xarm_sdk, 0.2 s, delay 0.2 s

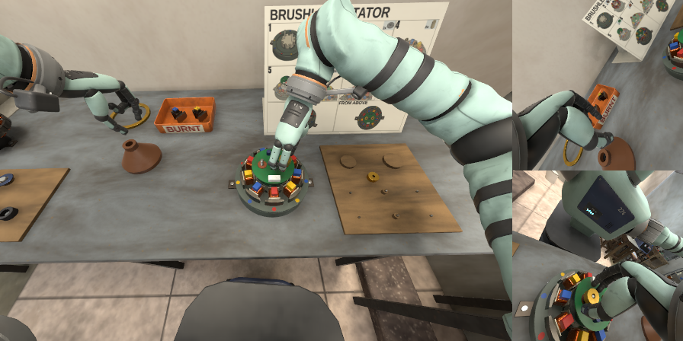R 429 -38 949, 0 1 -100, -85 53 0, 30, tips 13 18 105, 20 61 105, 5 61 105. L 465 273 1002, 0 0 -100, -97 26 0, 16, tips 13 -19 104, 13 -59 105, 6 -36 62. Base. Head 3 41. Camera 214 6 1231, 54 4 -84, 6 -100 -2
right.set_servo_cartesian([428.9, -38.3, 948.6, 179.8, 0.3, -122.1])
right.set_gripper_position(321)
right.move_thumb(12.9, 17.7, 104.6)
right.move_index(19.8, 60.9, 104.9)
right.move_middle(4.9, 60.5, 105.2)
left.set_servo_cartesian([464.8, 273.0, 1002.1, 180.0, 0.0, -105.2])
left.set_gripper_position(169)
left.move_thumb(13.1, -18.9, 104.3)
left.move_index(12.9, -58.9, 105.2)
left.move_middle(5.5, -36.2, 62.0)
base.move(0.0, 0.0, 0.0)
head.move(3.4, 41.3)

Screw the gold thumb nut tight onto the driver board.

right.set_servo_cartesian([428.9, -38.4, 947.9, 179.7, 0.1, -122.5])
right.set_gripper_position(214)
right.move_thumb(13.0, 23.7, 104.6)
right.move_index(19.8, 57.4, 104.9)
right.move_middle(5.9, 56.0, 105.1)
left.set_servo_cartesian([465.6, 273.1, 1001.4, 179.9, 0.0, -105.2])
left.set_gripper_position(170)
left.move_thumb(13.5, -19.1, 103.9)
left.move_index(12.9, -58.7, 105.2)
left.move_middle(5.5, -37.0, 61.6)
base.move(-0.2, 0.1, 0.0)
head.move(3.4, 41.4)
